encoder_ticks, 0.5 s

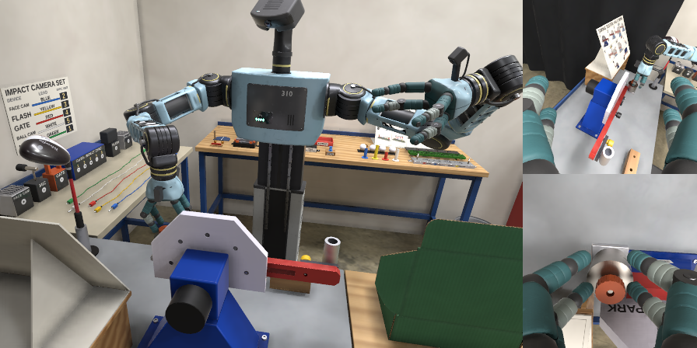R joints 72 35 -69 82 73 -97 -55, 542 -182 1054, 0 0 -100, -15 99 0, 33, tips 19 -25 131, 19 24 131, -19 26 131, -19 -26 131. L joints 65 64 -27 79 129 -80 54, 542 304 1379, 39 -87 -30, -87 -45 20, 112, tips 18 66 131, 19 -66 131, -19 -66 131, -19 66 131. Torso joints 823. Base. Camera 1203 191 1513, -90 -19 -39, -22 97 4
2862,2443,1259,2981,2883,940,1422,33,19,-25,131,19,24,131,-19,26,131,-19,-26,131,2783,2780,1739,2950,3515,1132,2659,112,18,66,131,19,-66,131,-19,-66,131,-19,66,131,823,0,0,2048

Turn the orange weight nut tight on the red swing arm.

2891,2451,1228,2940,2906,961,666,15,19,-15,131,19,14,131,-19,13,131,-19,-14,131,2782,2780,1739,2950,3516,1133,2659,112,18,66,131,19,-66,130,-19,-67,131,-19,66,131,823,0,0,2048
